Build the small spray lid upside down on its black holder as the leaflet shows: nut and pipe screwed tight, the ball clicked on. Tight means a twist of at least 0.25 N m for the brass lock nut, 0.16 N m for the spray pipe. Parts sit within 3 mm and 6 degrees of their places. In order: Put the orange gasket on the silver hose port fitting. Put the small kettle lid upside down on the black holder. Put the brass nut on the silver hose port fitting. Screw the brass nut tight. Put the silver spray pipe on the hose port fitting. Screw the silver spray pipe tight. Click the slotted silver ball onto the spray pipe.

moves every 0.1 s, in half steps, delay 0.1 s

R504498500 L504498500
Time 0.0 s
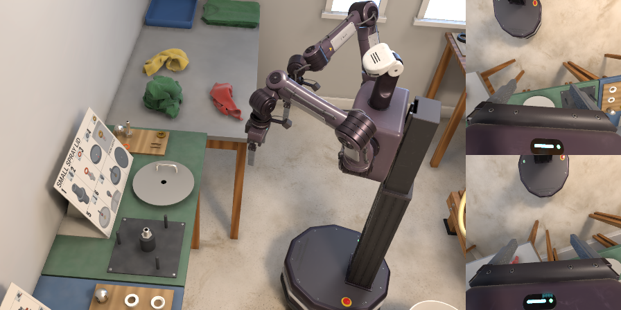C544 R581802631500600500464500407110e646715675 L543783551500600500464500407110e606718509

R504496500 L504496500
R502490502e496492500 L504490502e496490504
R502482502e496482500 L502480502e496480504
R502474502e496474500 L502472502e496472502
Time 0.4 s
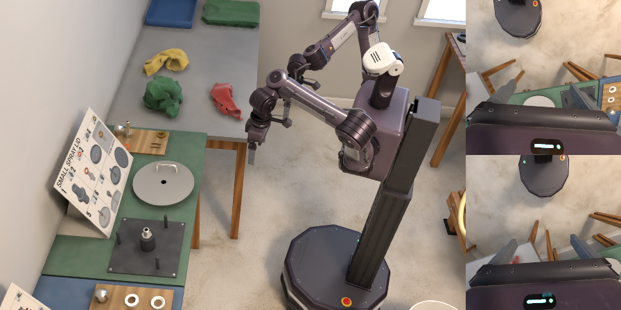C544 R581799631500600500464500407110e646713675 L543781551500600500464500407110e606716509

R504466500e496466500 L504464500e496466502
R504458500e498460498 L504456500e498460504
R504450500e500458496 L504450500e499456508
R502450502e500458496 L504450502e499456510
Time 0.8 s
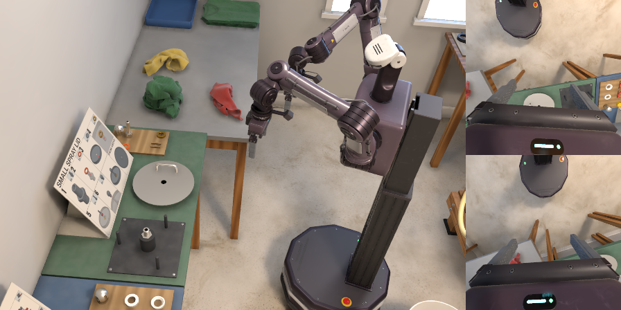C544 R581790631500600500464500407110e646704675 L543772551500600500464500407110e607707509

R502454502e500460498 L502454502e497458508
R504462502e496462500 L502460500e496460504
R504462500e496462500 L504462500e496462502
R504460500e498462500 L504460502e496460502
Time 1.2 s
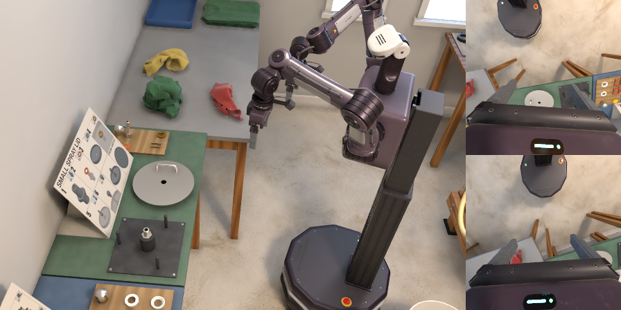C544 R581781631500600500464500407110e646695675 L543762551500600500464500407110e607698510

R504458500e498460498 L504458502e498460504
R504460500e496460498 L504460500e496460504
R504458502e496460500 L504458500e496460504
R502460502e496460500 L502458502e496460504
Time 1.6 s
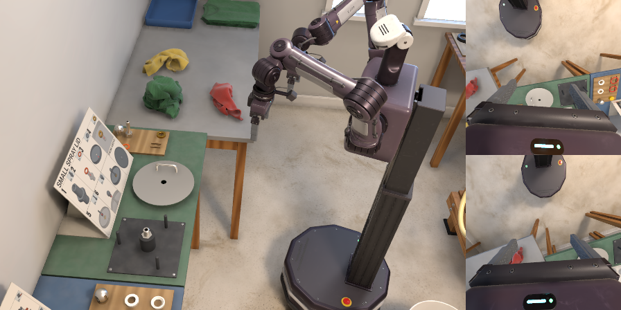C544 R581772631500600500464500407110e647686675 L543753551500600500464500407110e607689510

R502458500e498460498 L502458502e496458504
R504460500e496460500 L504460500e496460502
R504458502e498460500 L504458500e498458502
R504460502e496460500 L504458502e496460502
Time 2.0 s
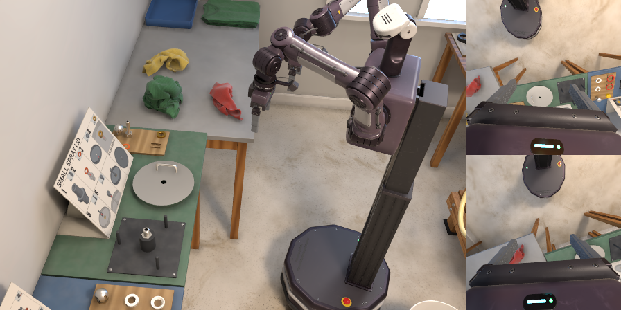C544 R581761631500600500464500407110e647677675 L543743551500600500464500407110e607680510

R504460500e496460500 L504458502e496460504
R504460500e496460500 L504458500e496460504
R502458502e498460498 L504458500e498458504
R502460502e498460498 L504460502e496460504
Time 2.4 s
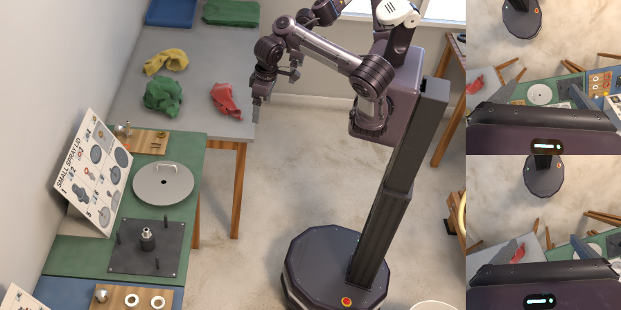C544 R581754631500600500464500407110e646668675 L543735551500600500464500407110e607671510

R504458500e498460500 L504458502e496460504
R504460500e496462500 L504460500e496460504
R504462502e496462500 L504460500e496460504
R504462502e496462500 L504460502e496460504
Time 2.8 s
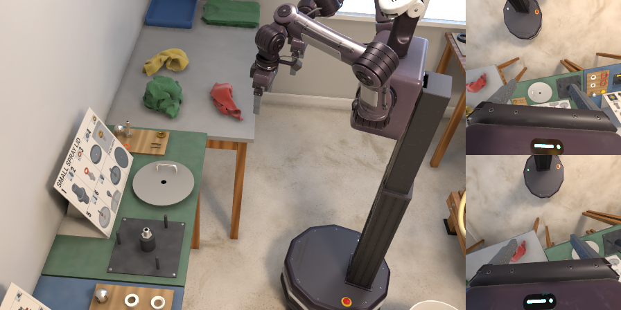C544 R581744631500600500464500407110e646659675 L543725551500600500464500407110e607662510

R504458500e498460500 L504458502e496460504
R504460500e496460500 L504460502e496460504
R504466502e494462501 L504464500e494462499
R504474502e492468501 L504474500e492468497
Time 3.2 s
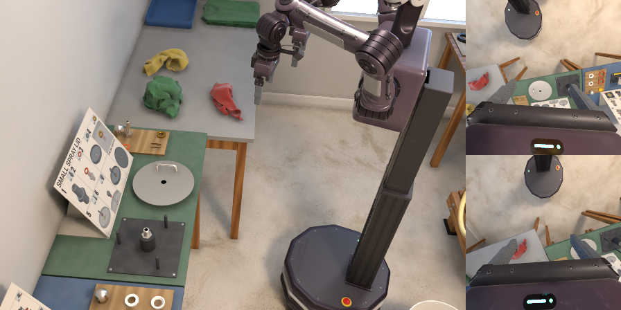C544 R581736631500600500464500407110e646650675 L543718551500600500464500407110e607653509

R502484500e494480499 L504484502e492480499
L504492502
R504498502
hold
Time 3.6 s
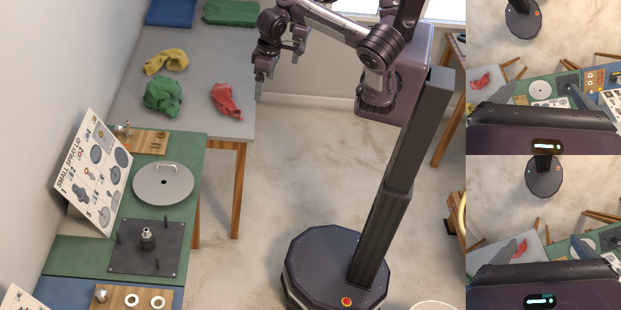C544 R581735631500600500464500407110e646648675 L543716551500600500464500407110e606651509

hold
hold
hold
B503501503
B507504508
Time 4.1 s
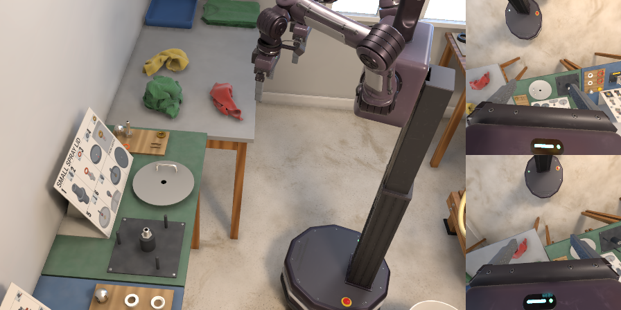C544 R581734631500600500465500407110e645648675 L543716551500600500464500407110e606651509

B513508513
B519512519
B524515525
B528517530
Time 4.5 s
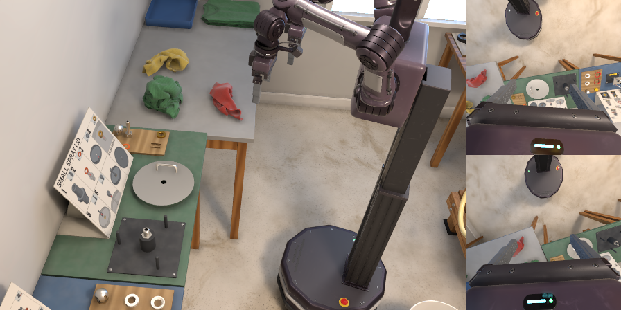C544 R572734626500600500469500405110e631648672 L538715544500600500469500405110e601651504

B533520534
B537523539
B540526543
B542527546
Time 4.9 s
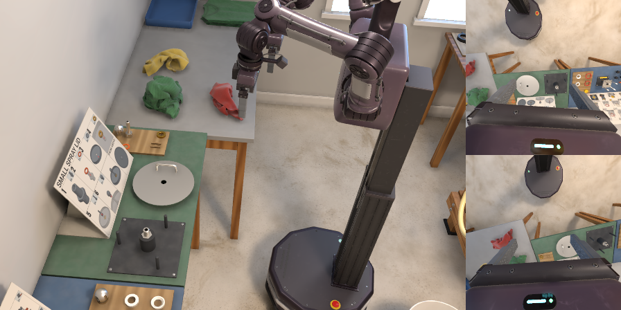C544 R550735611500600500480500402110e603648663 L526716526500600500480500402110e594651493

B545529548
B547530550
B548531551
B548531552
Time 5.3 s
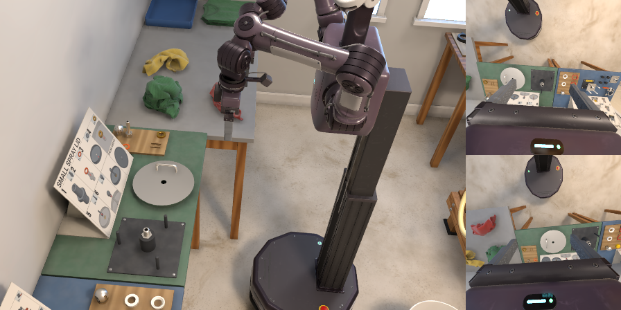C544 R524735588500600500495500400110e568648647 L513716500500600500495500400110e586651477

B549532552
B548531552
B546530550
B545529548
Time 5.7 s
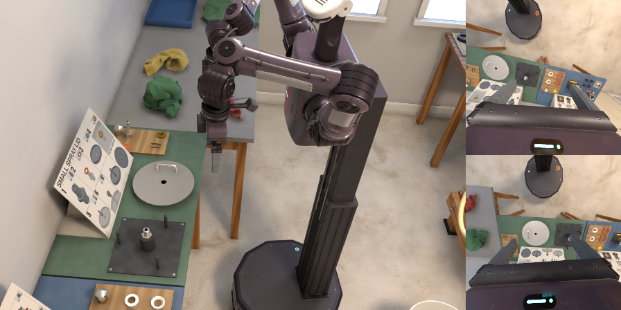C544 R499735555500600500513500401110e535648625 L504716466500600500513500401110e580651459

B543527545
B539525542
B536523538
B532520534
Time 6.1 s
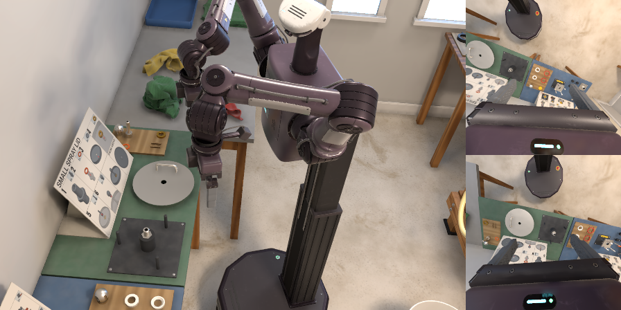C544 R486735531500600500525500403110e511648602 L501716443500600500525500403110e578651444

B527517530
B523514524
B518510518
B512507513
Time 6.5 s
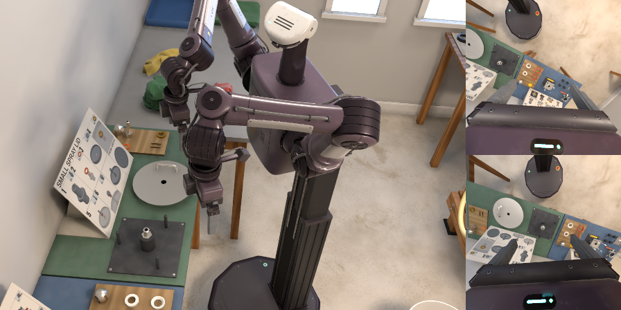C544 R478734511500600500534500406110e499648588 L501716426500600500534500406110e577651436

B507504508
hold
hold
hold
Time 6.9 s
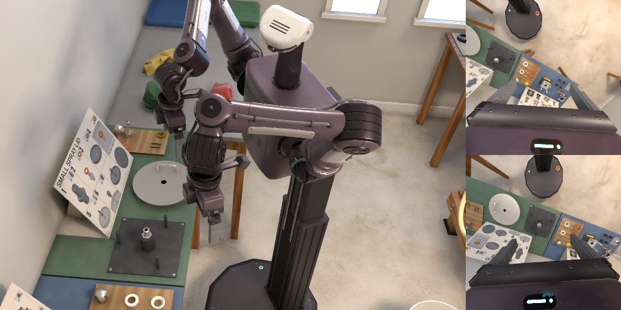C544 R477734509500600500535500406110e496648586 L501716424500600500535500406110e577651434

hold
hold
R492516517500508500460
R488532541500516500460
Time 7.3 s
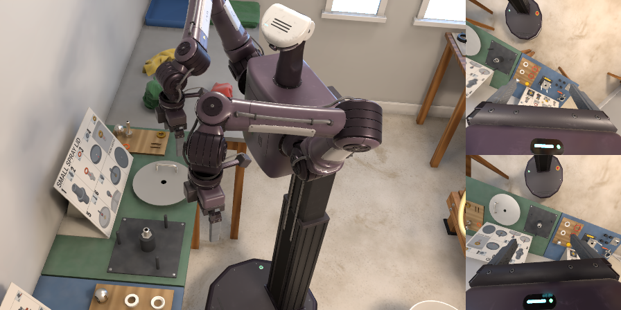C544 R477735509500600500534500406110e496648586 L501716424500600500535500406110e577651434

R484546561500522500460
R481556571500528500500
R479560576500530500460e457540550
R475564578500532500462e455550556
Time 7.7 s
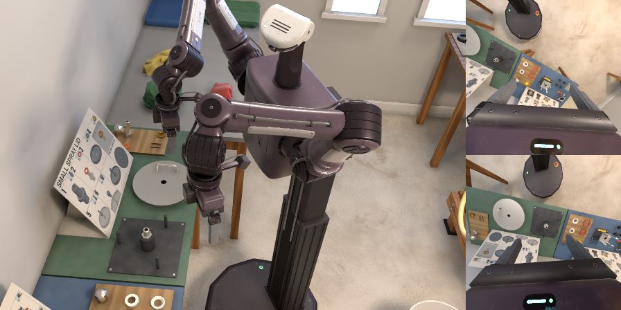C544 R472746522500600500516500401077e489655597 L501716424500600500535500406110e577651434

R473568578500532502500e456558558
R473570578500532502500e458566562
R475568578500532500500e468568561
R477566578502532500500e483560557
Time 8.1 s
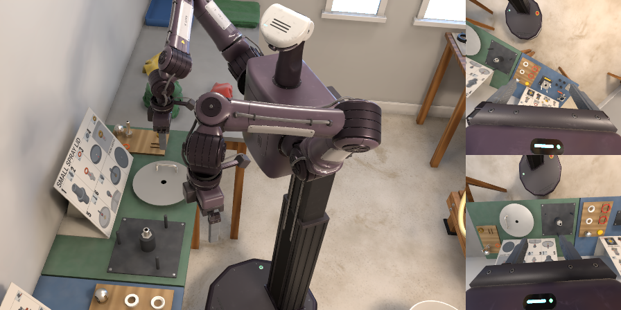C544 R466762539500600500491500400050e480669612 L501716424500600500535500406110e577651434

R477566578502532502500e489562555
R475566576500532502500e493570558
R475566576500532500500e501566556
R473564574500532500500e507570553
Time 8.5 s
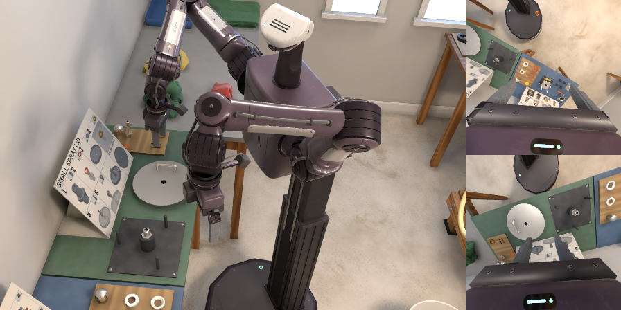C544 R460777556500600500466500406047e480684625 L501716424500600500535500406110e577651434

R473564574500532502500e515570552
R473564576502530502500e520572548
R473562576502530500500e524576546
R475562576500532500500e528568539
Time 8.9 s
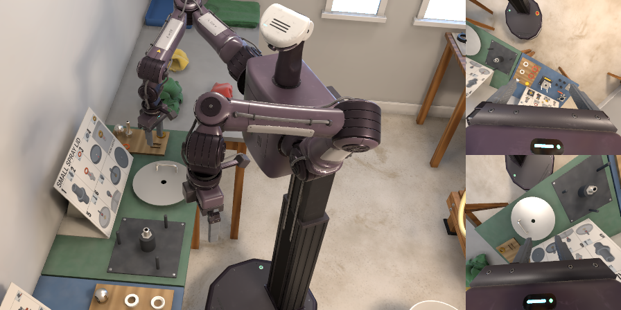C544 R453792573501600500445500417047e484701637 L501716424500600500535500406110e577651434

R475562574500532502500e529556531
R475562574502532502500e526546525
R475562572502532502500e519534516
R473564572500532502500e513524511
